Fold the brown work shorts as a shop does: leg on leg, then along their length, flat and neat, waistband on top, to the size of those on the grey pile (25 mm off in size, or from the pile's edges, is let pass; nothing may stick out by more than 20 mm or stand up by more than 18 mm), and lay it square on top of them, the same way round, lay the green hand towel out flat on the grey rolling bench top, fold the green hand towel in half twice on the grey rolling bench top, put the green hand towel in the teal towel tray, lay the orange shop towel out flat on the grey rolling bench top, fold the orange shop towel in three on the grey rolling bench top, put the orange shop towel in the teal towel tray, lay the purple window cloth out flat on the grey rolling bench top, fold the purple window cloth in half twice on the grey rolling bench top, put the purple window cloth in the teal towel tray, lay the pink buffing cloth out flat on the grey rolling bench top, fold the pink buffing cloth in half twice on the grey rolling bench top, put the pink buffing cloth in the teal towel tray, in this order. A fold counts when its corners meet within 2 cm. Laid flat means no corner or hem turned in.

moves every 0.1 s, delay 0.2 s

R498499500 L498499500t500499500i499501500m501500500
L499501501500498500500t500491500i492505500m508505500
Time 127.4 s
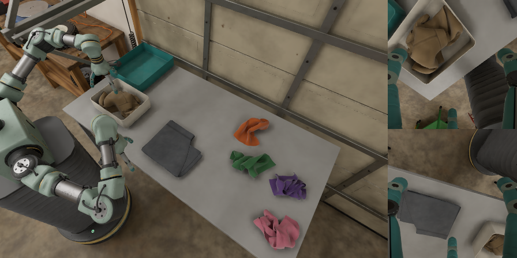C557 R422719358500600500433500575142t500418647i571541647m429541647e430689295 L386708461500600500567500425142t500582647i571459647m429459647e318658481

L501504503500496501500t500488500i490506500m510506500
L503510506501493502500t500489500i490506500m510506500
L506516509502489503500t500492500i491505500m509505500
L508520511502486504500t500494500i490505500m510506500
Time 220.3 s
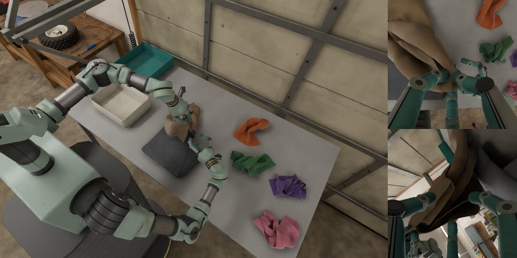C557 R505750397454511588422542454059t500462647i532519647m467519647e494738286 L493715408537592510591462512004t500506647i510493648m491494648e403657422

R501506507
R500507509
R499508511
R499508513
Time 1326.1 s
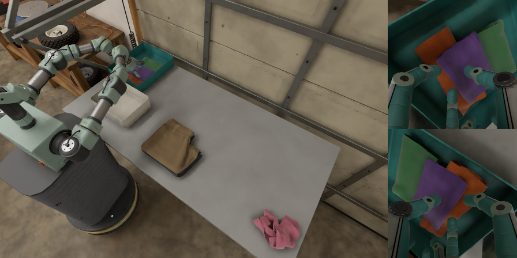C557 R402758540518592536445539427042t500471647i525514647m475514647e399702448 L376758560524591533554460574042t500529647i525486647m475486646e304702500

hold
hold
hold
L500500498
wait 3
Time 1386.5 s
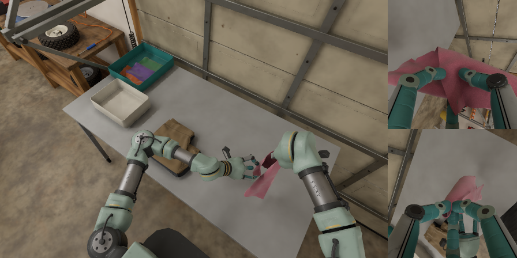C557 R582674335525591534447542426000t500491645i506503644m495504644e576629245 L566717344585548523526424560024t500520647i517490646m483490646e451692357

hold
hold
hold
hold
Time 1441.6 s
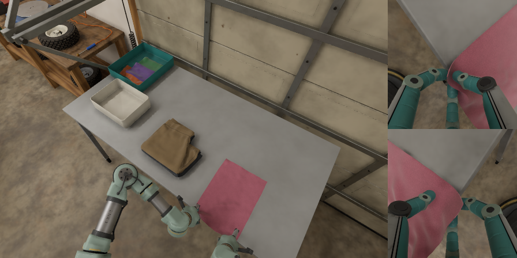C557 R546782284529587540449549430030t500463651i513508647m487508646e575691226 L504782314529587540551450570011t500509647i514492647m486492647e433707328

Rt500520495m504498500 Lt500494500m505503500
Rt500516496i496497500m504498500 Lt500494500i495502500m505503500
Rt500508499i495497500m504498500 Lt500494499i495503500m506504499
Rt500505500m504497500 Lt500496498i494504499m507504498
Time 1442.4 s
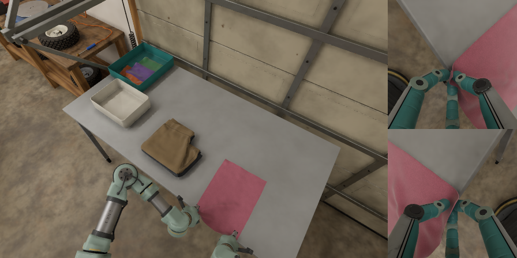C557 R546782284529587540449549430003t500487647i507504647m493504647e575691226 L504782314529587540551450570005t500507649i510494649m489494649e433707328

Rt500504498i496497497m504497497 Lt500485493i485509491m515509491
Rt500509496i490494494m510494494 Lt500486493
Rt500512494i486491491m514491491
Rt500514494i485490491m515490491
Rt500513494
hold
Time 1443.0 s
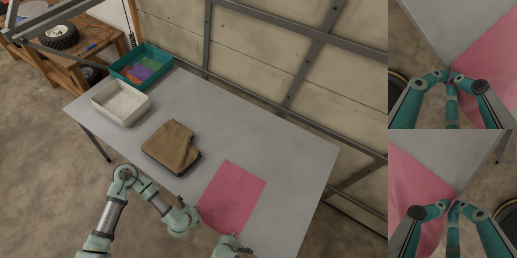C557 R546782284529587540449549430000t500489648i504504648m495505648e575691226 L504782314529587540551450570004t500504649i510492648m490493648e433707328

Ri485490490
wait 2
R501495502 L501495501
R503490505499500501500 L503490503500500501500
R507483510 L507483508499499501500
R509479513498500501500 L510479511498499502500
R511475516497500502500 L512476516497500502500
R512472518497500502500e496484495 L513474519497500502500
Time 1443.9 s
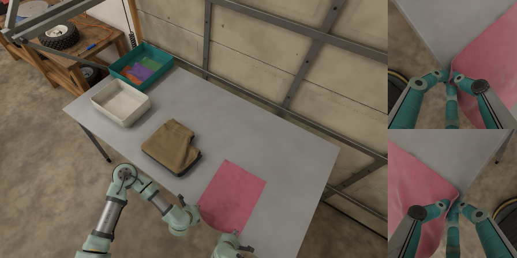C557 R547778286528588539449548429000t500489648i504504648m495505648e575688224 L506779316528587540551451571004t500504649i510492648m490493648e433704328

R514471519496500503500 L513472521496500503500
R514472519496500503500 L513472521496500503500
R514473520496500504500 L514472521496500503500
R515475520496500503500 L514474521496500503500
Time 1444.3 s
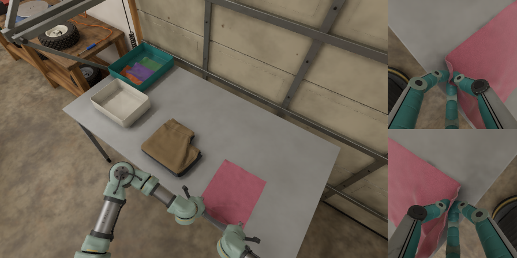C557 R552769293525590535447543427000t500489648i504504648m495505648e574682222 L511770323525590536552457573004t500504649i510492648m490493648e433699327

R516475521496500503500 L514475520496500503500
R516475522495500503500 L514475520496500503500
R515475522495500504500 L514475520495500503500
R514475521495500504500 L515475520495500504500
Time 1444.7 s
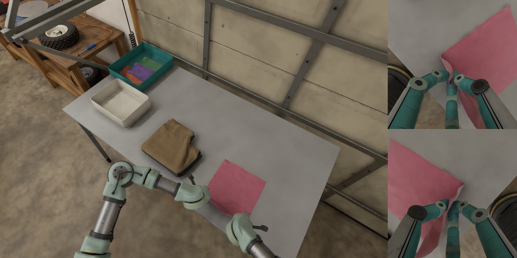C557 R557760301522593530445537425000t500489648i504504648m495505648e572680224 L516761331521593531554463576004t500504649i510492648m490493648e435695325

R514476522495500504500 L515476520494500504500
R514478523495499504500 L515477519495500504500
R514480523495500503500 L514479519495500503500
R513481520495500503500 L512482517496500503500
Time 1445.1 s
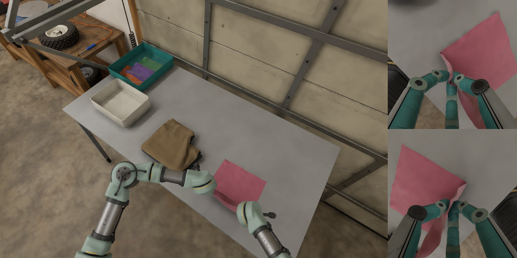C557 R563752309517596523444529422000t500489648i504504648m495505648e568680229 L521752338516596524556471578004t500504649i510492648m490493648e442691322

R511483516496500502500 L509486514496500503500
R508487511497500502500 L507489510
R504492505 L504493505499500501500
hold
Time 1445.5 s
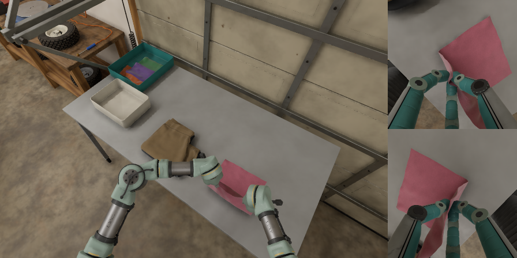C557 R567746317513598517443521421000t500489648i504504648m495505648e562681236 L525747344512598518557478579004t500504649i510492648m490493648e449689319

hold
L499498499
hold
hold
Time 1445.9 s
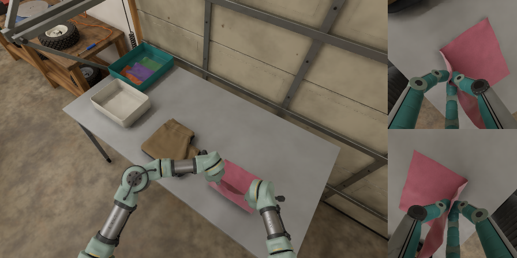C557 R568744318512598517443520421000t500489648i504504648m495505648e561681237 L526746345512598517557479579004t500504649i510492648m490493648e450689319

hold
hold
hold
hold
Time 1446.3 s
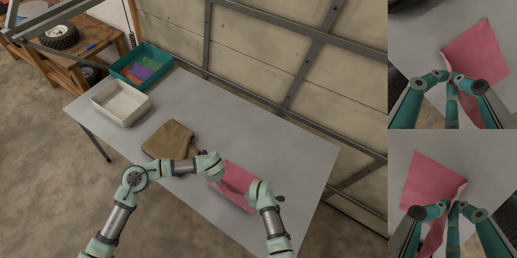C557 R568744318512598517443521421000t500489648i504504648m495505648e561681237 L526745346512598518557479579004t500504649i510492648m490493648e450689319

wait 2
R498499498 L498499498
R498499497 L498499497 B502500500
R497499496 L497499496 B503500500
R498499496 L497499496 B504500500
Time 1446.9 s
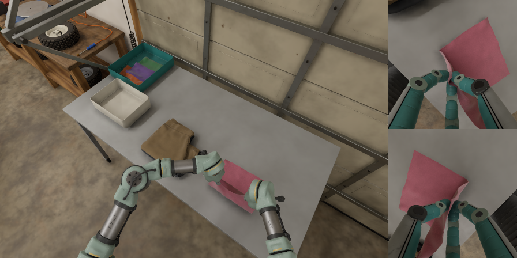C557 R568744318512598517443521421000t500489648i504504648m495505648e561681237 L526746345512598518557479579004t500504649i510492648m490493648e450689319

R497499495 L496499495 B505500500
R496498493 L496498493 B506500500
R495498492 L495498493 B507500500
R495498491 L494499492 B508500501
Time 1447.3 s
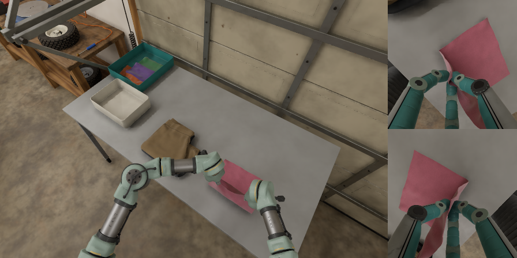C557 R568745318512598517443521421000t500489648i504504648m495505648e563680237 L526746346512598518557479579004t500504649i510492648m490493648e450688321

R494498491 L494498491 B509500501
R493499491 L494499490499500501500 B510500500
R493499490 L493499489 B510500500
R492499488 L492499489 B511501500
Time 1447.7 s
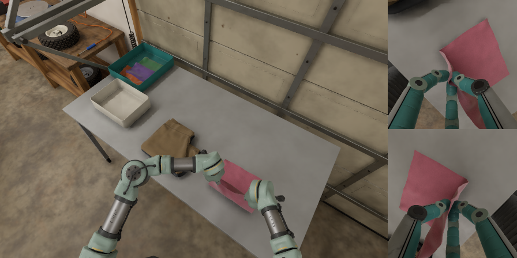C557 R568744318512598517443521421000t500489648i504504648m495505648e566679238 L526745346512598518557478579004t500504649i510492648m490493648e449688323

R492499487 L491499488 B512501501
R491498487 L491498488 B513500500
R491499488 L491499488 B514500501
R491499486 L492499486 B514500500
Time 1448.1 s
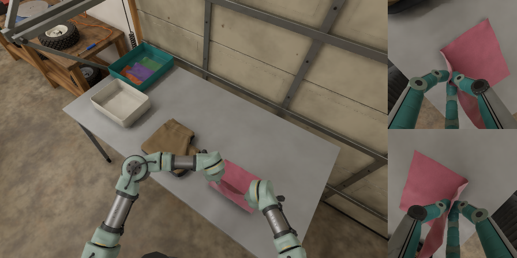C557 R568744318512598517443521421000t500489648i504504648m495505648e571677239 L526746346511598517557480580004t500504649i510492648m490493648e449687329

R490499486 L491499485 B515500501
R490499485 L490499485 B515500500
R489498484 L489498484 B516501501
R489499484 L489499485 B516501500
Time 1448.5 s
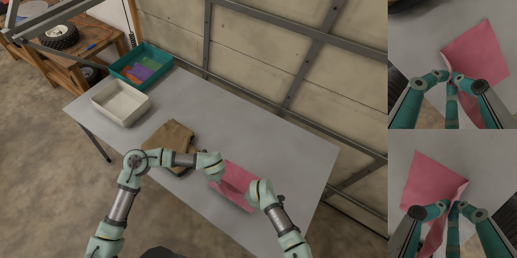C557 R568744319512598517443521421000t500489648i504504648m495505648e576675240 L526746346511598517557479580004t500504649i510492648m490493648e449686335

R488498484 L488498484 B517500501
R489499484 L489499484 B517500501
R489499483 L489499483 B518500501
R489499483 L489499483 B518500500
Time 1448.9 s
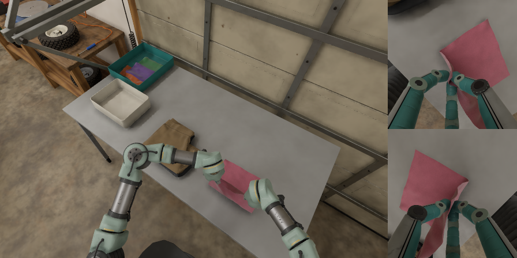C557 R568744319512598517443521420000t500489648i504504648m495505648e582673243 L526745346511598517556479580004t500504649i510492648m490493648e449685341

R488499483 L488498483 B518500500
R488499482e501495493 L489498482 B518501501
R488498482 L488498482 B519501501
R488498482 L488499483 B519500501
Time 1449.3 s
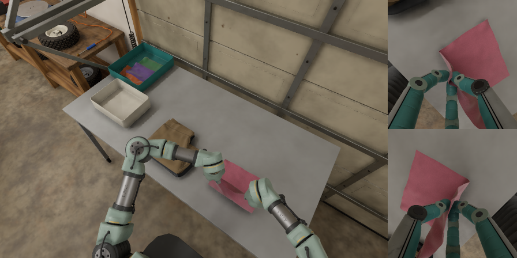C557 R568745319512598517443521420000t500489648i504504648m495505648e587671245 L526745347511598517556479580004t500504649i510492648m490493648e450684348

R488499483 L488500483 B518500500
R489499482 L489500483 B518500500
R489499482 L488499482 B518501500
R488499483 L488498483 B518500501
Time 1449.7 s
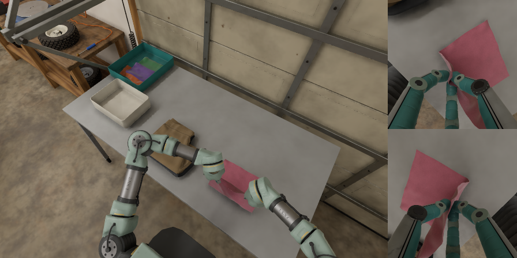C557 R568744319512598517443521420000t500489648i504504648m495505648e592669248 L527746347511598517556480580004t500504649i510492648m490493648e452684354

R488499484 L488498483 B518500501
R488499484 L489498484 B518500501
R490499483 L490499484 B517501500
R489499484 L489499484 B517501500
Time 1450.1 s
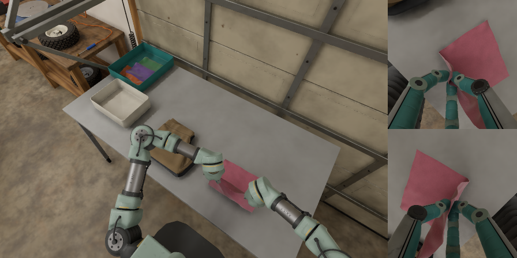C557 R568744320512598517443521420000t500489648i504504648m495505648e597668252 L526745347511598517556479580004t500504649i510492648m490493648e453683360

R489498484 L489499484500501500500 B516500501
R489498485 L489498485 B516500501
R490499485 L490499486 B515500501
R491499485 L491498486 B515501500
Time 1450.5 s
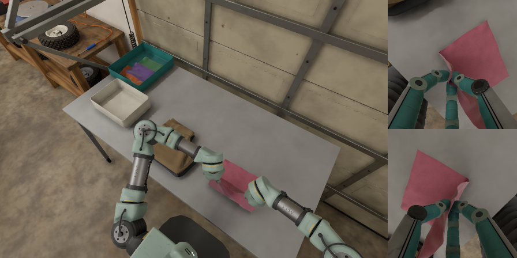C557 R568744320512598517444521420000t500489648i504504648m495505648e601667255 L526746347511598517557479580004t500504649i510492648m490493648e456683366

R491499487 L491499487 B514500500
R491499487 L491499487 B513500500
R492499488e498496497 L492499487 B512500501
R492499488 L492499487e500497499 B512501501
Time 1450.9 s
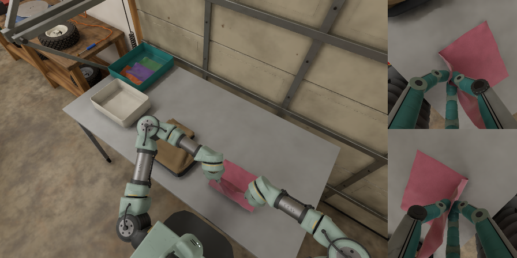C557 R568744320512598517444521420000t500489648i504504648m495505648e604666259 L526746348511598517556479580004t500504649i510492648m490493648e458682370

R492498489 L493499489 B511500500
R493499490 L493499490 B510500500
R494499490 L494499491 B509500500
R495499491 L494499491 B509500501
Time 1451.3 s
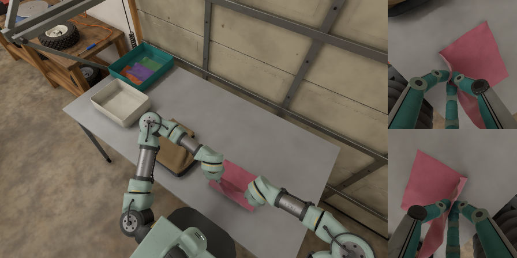C557 R568744320512598517444521420000t500489648i504504648m495505648e606664261 L526746348511598517556479580004t500504649i510492648m490493648e460681374

R494498492 L495499492 B508500500
R495499493 L495499493 B507500500
R496499494 L496499494 B505500500
R497499495 L496498495 B504500501
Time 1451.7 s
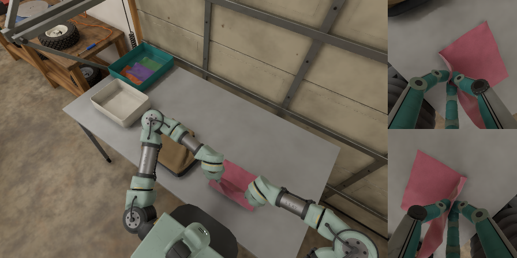C557 R568744320512598517444521420000t500489648i504504648m495505648e608664263 L527746348511598517556480580004t500504649i510492648m490493648e462681376

R497499495 L497498496 B503500500
L498498496 B503500500
R498499498
hold
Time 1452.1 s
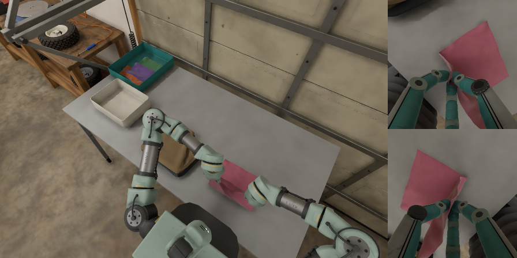C557 R568744320512598517444521420000t500489648i504504648m495505648e609663264 L526745348511598517556479580004t500504649i510492648m490493648e463681377

L499499499
hold
hold
hold
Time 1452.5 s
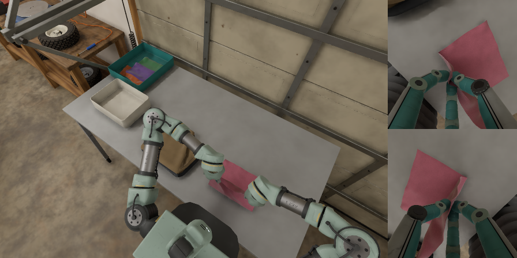C557 R568744320512598517444521420000t500489648i504504648m495505648e609663264 L526745348511598517556480580004t500504649i510492648m490493648e463681378

R503499503499500501500 L502499503498500501500
R506500508497499502500 L505500507497499502500
R511500514494499504500 L509502514494498504500
R515501518492498505500 L512504518492498505500
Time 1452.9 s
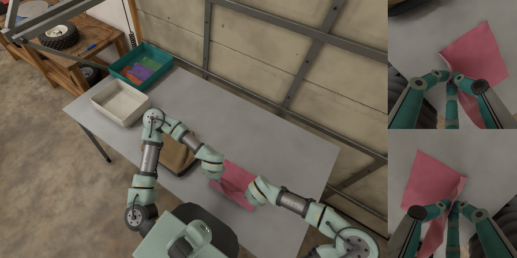C557 R569744321511598516444519419000t500489648i504504648m495505648e609664265 L527745349510598515556482581004t500504649i510492648m490493648e463681378

R519502522491498507500 L514506523490498506500
R521504525490498507500 L515508524490498506500
R520507527490499507500 L516510523490499507500
R517511526490499506500 L516513521491500506500
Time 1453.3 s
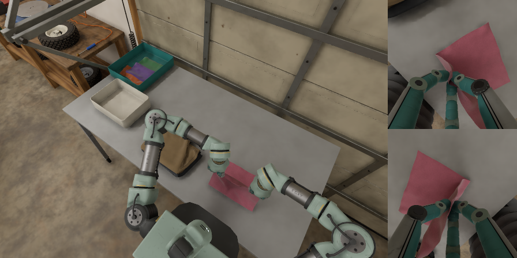C557 R574745328504600506445507417000t500489648i504504648m495504648e610667268 L531747355504600506555493583004t500505649i510492648m490493648e464684379

R515516524491500506500 L515515520492500506500
R514519521492500506500 L513517520492500505500
R514522518492500505500 L512518520492500505500
R514523517492500505500 L512519520492500505500
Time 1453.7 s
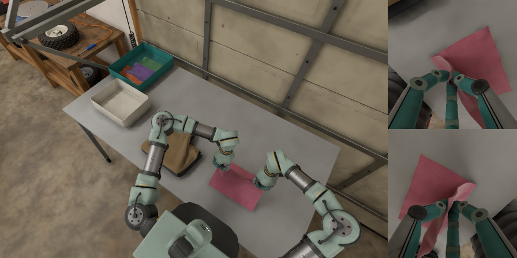C557 R581750337496600493445492417000t500489648i504503648m495504648e609673276 L537753363496600494555508583004t500505649i510492648m490493648e469688380

R513524517493500505500 L512520519492500505500
R512525516493500505500 L512521518493500505500
R509526515493500505500 L510523516493500505500
R508527513493500504500 L509524514494500505500
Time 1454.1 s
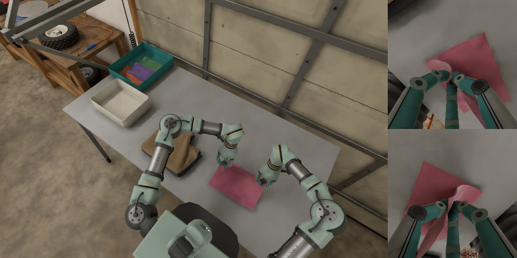C557 R586760344488598482447478418000t500489648i504503648m495504648e607684288 L542761371488598481554522582004t500505649i510492648m490493648e478695379

R507525512494500504500 L508524512494500504500
R507523510495500503500 L507522509495500503500
R505518507497500502500 L505517506496500502500
R503513505498500501500 L502512503498500502500
